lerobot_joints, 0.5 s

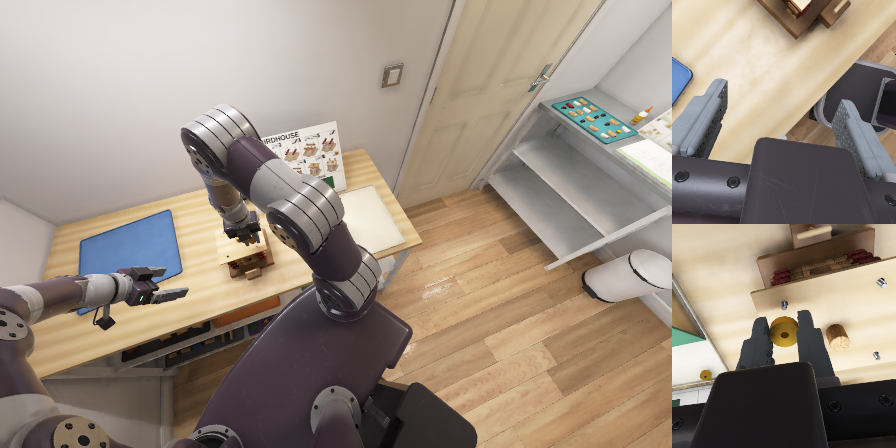R joints -1 31 27 100 0 22 -144, 431 -179 177, 0 0 -100, 57 82 0, 24. L joints -3 30 40 74 45 42 -121, 491 62 209, 2 -48 -88, -100 -4 0, 94. Torso joints 874. Base. Head -52 59. Camera -16 -54 885, 32 -41 -85, -79 -61 0
{"right_j1.pos": -1.4, "right_j2.pos": 31.0, "right_j3.pos": 26.8, "right_j4.pos": 100.1, "right_j5.pos": 0.3, "right_j6.pos": 21.8, "right_j7.pos": -144.2, "right_grip.pos": 26, "left_j1.pos": -2.8, "left_j2.pos": 29.7, "left_j3.pos": 40.4, "left_j4.pos": 74.2, "left_j5.pos": 44.9, "left_j6.pos": 42.4, "left_j7.pos": -120.8, "left_grip.pos": 100, "t1.pos": 873.9, "forward.pos": 0.0, "left.pos": 0.0, "turn_left.pos": 0.0, "pan.pos": -52.4, "tilt.pos": 58.5}

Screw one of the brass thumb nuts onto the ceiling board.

{"right_j1.pos": -1.3, "right_j2.pos": 31.9, "right_j3.pos": 27.2, "right_j4.pos": 99.6, "right_j5.pos": 0.5, "right_j6.pos": 21.1, "right_j7.pos": -144.6, "right_grip.pos": 0, "left_j1.pos": -2.8, "left_j2.pos": 29.7, "left_j3.pos": 40.4, "left_j4.pos": 74.2, "left_j5.pos": 45.0, "left_j6.pos": 42.4, "left_j7.pos": -120.8, "left_grip.pos": 100, "t1.pos": 873.9, "forward.pos": 0.0, "left.pos": 0.0, "turn_left.pos": 0.0, "pan.pos": -52.4, "tilt.pos": 58.5}
